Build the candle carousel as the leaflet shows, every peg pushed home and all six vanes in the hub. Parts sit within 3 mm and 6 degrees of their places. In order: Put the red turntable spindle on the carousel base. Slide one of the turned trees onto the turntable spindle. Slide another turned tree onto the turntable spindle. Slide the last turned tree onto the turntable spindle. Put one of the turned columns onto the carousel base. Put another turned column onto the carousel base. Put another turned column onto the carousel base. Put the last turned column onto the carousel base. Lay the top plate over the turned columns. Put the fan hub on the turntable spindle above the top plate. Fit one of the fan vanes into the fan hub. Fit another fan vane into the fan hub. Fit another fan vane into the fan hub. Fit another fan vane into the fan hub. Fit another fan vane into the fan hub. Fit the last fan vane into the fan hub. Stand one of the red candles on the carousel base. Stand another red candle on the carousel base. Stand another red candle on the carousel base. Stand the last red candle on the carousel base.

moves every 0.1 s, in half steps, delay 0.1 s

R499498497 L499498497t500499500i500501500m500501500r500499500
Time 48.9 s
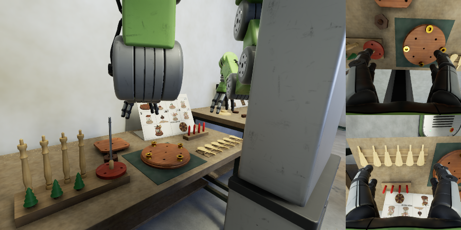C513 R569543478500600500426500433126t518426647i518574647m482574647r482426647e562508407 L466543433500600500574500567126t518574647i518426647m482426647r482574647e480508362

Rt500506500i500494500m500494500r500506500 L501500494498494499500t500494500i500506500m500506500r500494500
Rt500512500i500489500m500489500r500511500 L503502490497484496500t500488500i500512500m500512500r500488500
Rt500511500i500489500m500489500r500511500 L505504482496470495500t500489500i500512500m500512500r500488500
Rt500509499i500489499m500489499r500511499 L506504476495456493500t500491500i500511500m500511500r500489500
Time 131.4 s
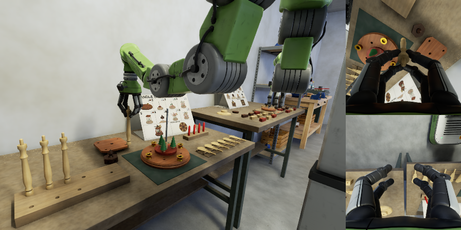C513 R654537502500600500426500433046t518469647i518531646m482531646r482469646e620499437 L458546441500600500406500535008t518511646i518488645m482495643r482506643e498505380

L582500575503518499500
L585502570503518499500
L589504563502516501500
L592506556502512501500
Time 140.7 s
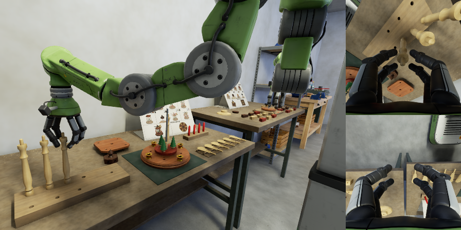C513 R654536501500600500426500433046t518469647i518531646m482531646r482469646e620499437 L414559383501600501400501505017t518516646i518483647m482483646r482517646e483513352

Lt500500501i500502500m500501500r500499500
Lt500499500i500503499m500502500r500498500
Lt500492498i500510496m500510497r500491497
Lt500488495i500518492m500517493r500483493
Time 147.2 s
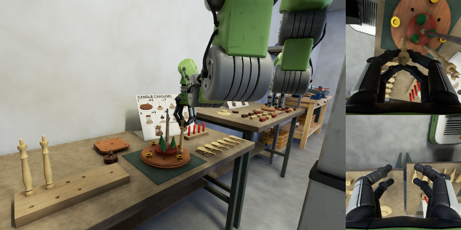C513 R654537502500600500426500433046t518469647i518531646m482531646r482469646e620499437 L516558448500600500417500555008t518512646i518489646m482494643r482506643e523511372

L501510498
L499510497
L499510497
L499510497
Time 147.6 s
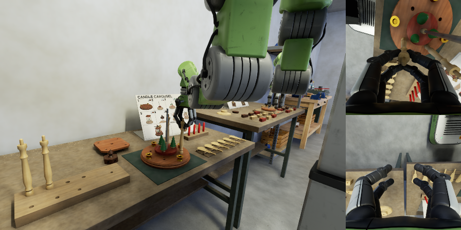C513 R654537502500600500426500433046t518469647i518531646m482531646r482469646e620499437 L516560448500600500417500555008t518512646i518489646m482494643r482506643e523512372

L500514496
L500516496
L498500499500500500500
L499498497
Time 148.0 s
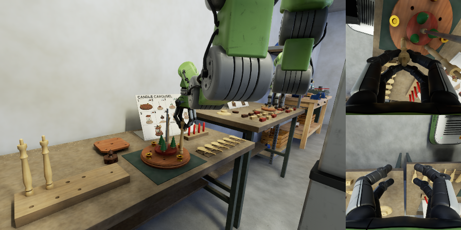C513 R654536501500600500426500433046t518469647i518531646m482531646r482469646e620499437 L516560448500600501417499555007t518512646i518489646m482494643r482506643e523513372

hold
hold
hold
hold
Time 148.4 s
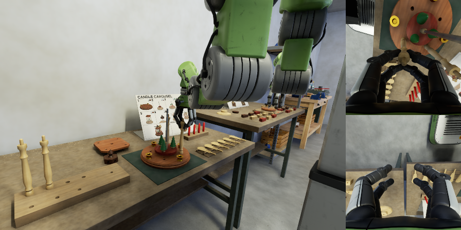C513 R654537502500600500426500433046t518469647i518531646m482531646r482469646e620499437 L516560448500600500416499555008t518512646i518489646m482494643r482506643e523513372

L500500496t500489496i500517492m500511495r500489495
Lt500495498i500508497m500505498r500495498
L500502496500502500500t500500499i500500501m500499500r500501500
Lt500501500i500499500
Lt500501500i500498500m500498500r500502500
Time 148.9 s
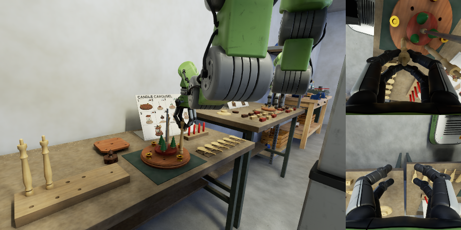C513 R654537502500600500426500433046t518469647i518531646m482531646r482469646e620499437 L516560448500600500417499556011t518514646i518488646m482493644r482507644e523513372

L499500497t500502500i500498499m500498500r500502500
Lt500504500i500496500m500496500r500504500
Lt500509500i500491500m500489501r500511501
Lt500507501m500488502r500512502
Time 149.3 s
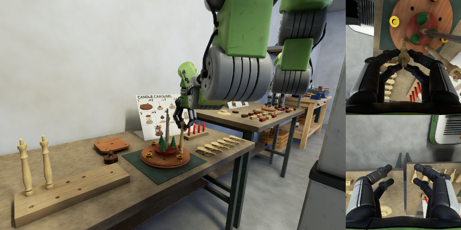C513 R654537502500600500426500433046t518469647i518531646m482531646r482469646e620499437 L516560448500600500417500556019t518519646i518483646m482489644r482512644e523513372

Lm500489502r500510502
L501494498i500497501r500506502
L501480498
L499460497m500498501r500502501
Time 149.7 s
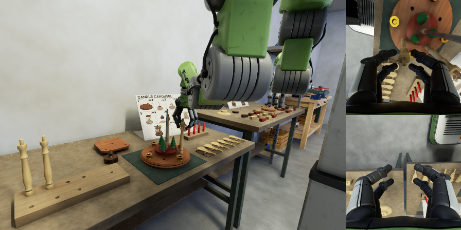C513 R654537502500600500426500433046t518469647i518531646m482531646r482469646e620499437 L516559448500600500417500556030t518523647i518477647m482478646r482521646e523512372

L497440498
L491428500
L476420505500496500500
L459418512498492499500
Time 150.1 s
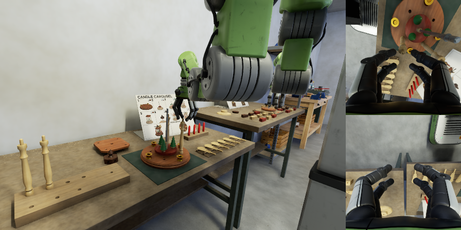C513 R654537502500600500426500433046t518469647i518531646m482531646r482469646e620499437 L514545448500600501416499555030t518523647i518477647m482477647r482522647e522504374

L434422507498490499500
L416434495500490500500
L403452473500488500500
L397468454500486500500
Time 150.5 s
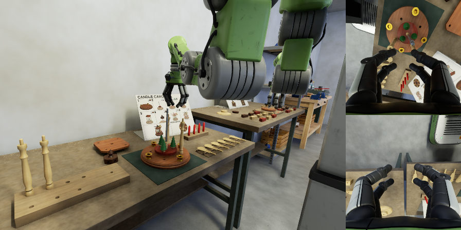C513 R654537502500600500426500433046t518469647i518531646m482531646r482469646e620499437 L498532448500600501413500549030t518523647i518477647m482477647r482522647e516494377

Re501502503 L395482442500486500500e465478472
L398490437500486500500
L401496436499486502500
L402500434499486502500
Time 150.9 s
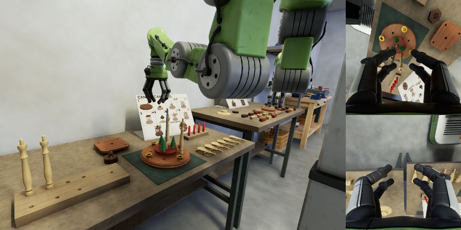C513 R654536501500600500426500433046t518469647i518531646m482531646r482469646e620499437 L477529437501600501408500539030t518523647i518477647m482477647r482522647e509491370

L399500435499488502500
L400502433498488499500
L400500433500488500500
L401500431499488502500
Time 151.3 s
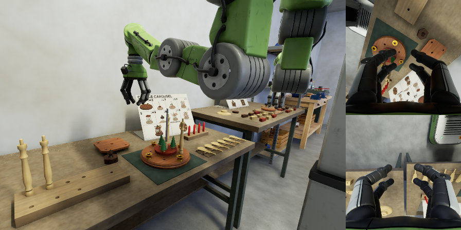C513 R654537502500600500426500433046t518469647i518531646m482531646r482469646e620499437 L459529425501600500405501532030t518523647i518477647m482477647r482522647e503491367

L401500431499488502500
L403500432499488502500
L403500432499488502500
L403502432499488502500
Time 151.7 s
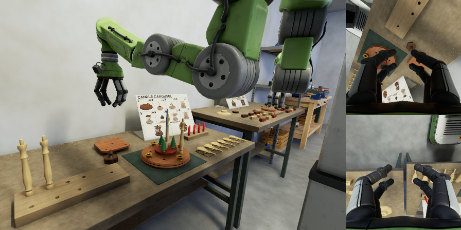C513 R654537502500600500426500433046t518469647i518531646m482531646r482469646e620499437 L439530412501600500403501524030t518523647i518477647m482477647r482522647e494490363

L405506429499488502500
L407512424499488502500
L418520418501488503500
L426526411501488503500
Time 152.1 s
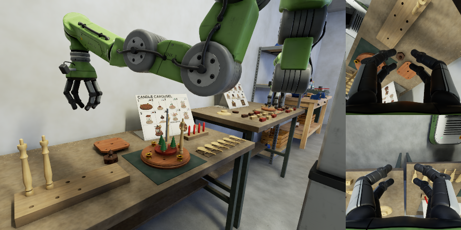C513 R654537502500600500426500433046t518469647i518531646m482531646r482469646e620499437 L417532396501600500401501515030t518523647i518477647m482477647r482522647e481489359

L440534410502488501500
L455542413500490500500
L468548425499492502500
L476548443499492502500
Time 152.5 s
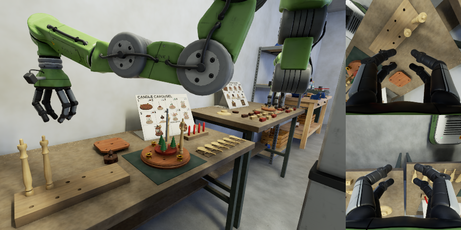C513 R654536501500600500426500433046t518469647i518531646m482531646r482469646e620499437 L406541379501600500400501508030t518523647i518477647m482477647r482522647e476494352

L487552465
L493556480
Re500502500 L499560493e506526497
L500556496
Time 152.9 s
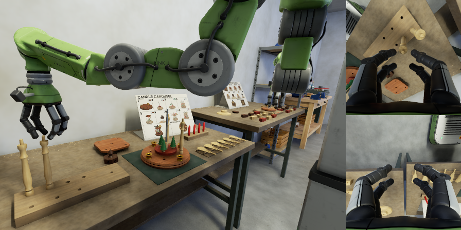C513 R654536501500600500426500433046t518469647i518531646m482531646r482469646e620499437 L404552374501600500400501505030t518523647i518477647m482477647r482522647e476499350

L503546499
L502534497
L501516498
L501504498
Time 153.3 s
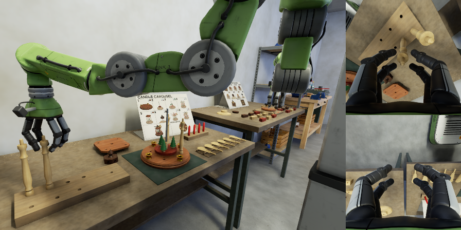C513 R654536501500600500426500433046t518469647i518531646m482531646r482469646e620499437 L404560374501600500400501505030t518523647i518477647m482477647r482522647e477503350

hold
hold
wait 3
L501498498t500494500i500506500m500506500r500494500
L503496499t500488500i500512500m500512500r500489500
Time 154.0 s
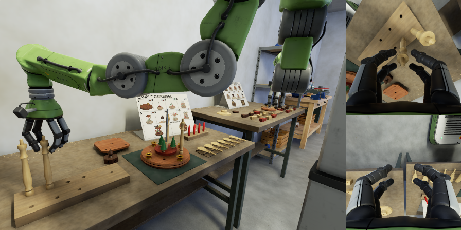C513 R654536501500600500426500433046t518469647i518531646m482531646r482469646e620499437 L404559374501600500400501505030t518523647i518477647m482477647r482522647e477503350

Lt500497499i500505499m500505499r500495499
Lt500492497i500512496m500512496r500488496
Lt500496500i500504500m500504500r500496500
Lt500496500i500505499m500505499r500495499
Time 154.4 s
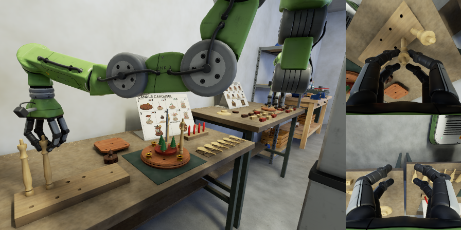C513 R654536501500600500426500433046t518469647i518531646m482531646r482469646e620499437 L405559374501600500400501505011t518514645i518487645m482488645r482512645e477503350

Lt500493498i500511496m500508497r500492497
Lt500488494i500519490m500515492r500485492
Lt500489495i500518492m500513494r500488494
L499496497t500488495i500519492m500512495r500488495
L501486498t500487495i500519492
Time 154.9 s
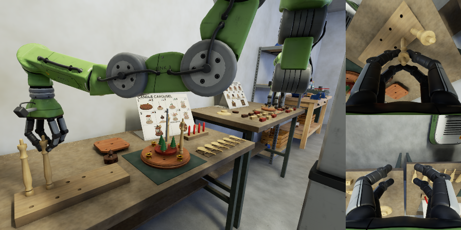C513 R654536501500600500426500433046t518469647i518531646m482531646r482469646e620499437 L405559374501600500400501505008t518512646i518488646m482494643r482506643e477503350

L501474498m500512495
L502466497
L502462497t500488495i500517492m500510495r500490495
L501468498t500490495i500516493m500509496r500491496
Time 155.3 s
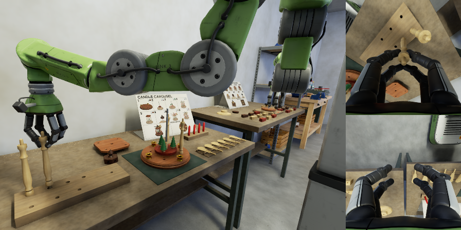C513 R654536501500600500426500433046t518469647i518531646m482531646r482469646e620499437 L405554374501600500400501505008t518512646i518488646m482494644r482506644e477500350

L499476497t500491496i500514494m500507497r500493497
Lm500506497
L501496498i500513495r500494497
hold
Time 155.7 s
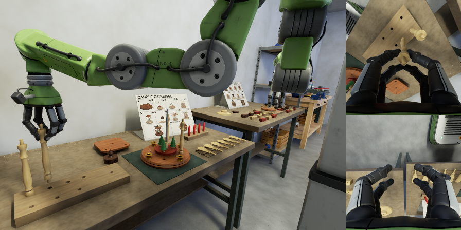C513 R654536501500600500426500433046t518469647i518531646m482531646r482469646e620499437 L404550374501600500400501505008t518512646i518488646m482494644r482506644e476498350

L501498498
hold
hold
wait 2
L514498512500502500500
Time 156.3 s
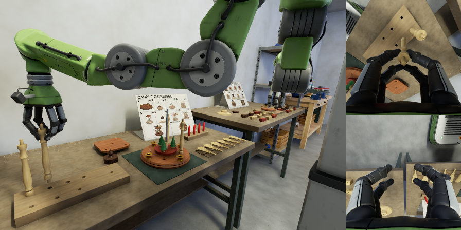C513 R654536501500600500426500433046t518469647i518531646m482531646r482469646e620499437 L405550374501600500400501505008t518512646i518488646m482494644r482506644e476498350

L530498528
L552498551500506500500
L567498569500508500500
L579498580500508500500
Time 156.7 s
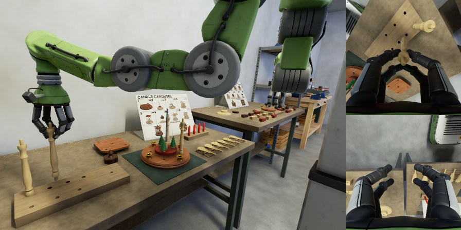C513 R654536501500600500426500433046t518469647i518531646m482531646r482469646e620499437 L410550380501600500400501507008t518512646i518488646m482494644r482506644e480500351

L581498584500508500500
L583498585501510498500
L581498584501510498500
L581498584501508498500
